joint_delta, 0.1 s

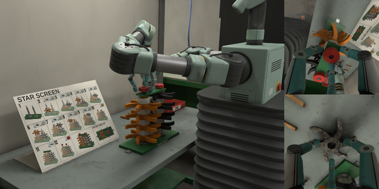R joints 89 8 -105 72 -112 89 34, 556 -11 829, 0 0 -100, -100 -6 0, 72, tips 0 -44 147, 38 22 147, -38 22 146. L joints 100 50 -78 121 -121 130 80, 402 232 1042, 0 0 -100, 59 81 0, 53, tips 0 35 147, 30 -18 146, -30 -17 147. Torso joints 330. Base. Camera -348 1234 1331, 59 -77 -25, -80 -61 1

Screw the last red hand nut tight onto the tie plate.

R500500500500500500500501t500500500i500499500m500500500 L459491555498450563870499t500497500i499501500m502502500 B500500500
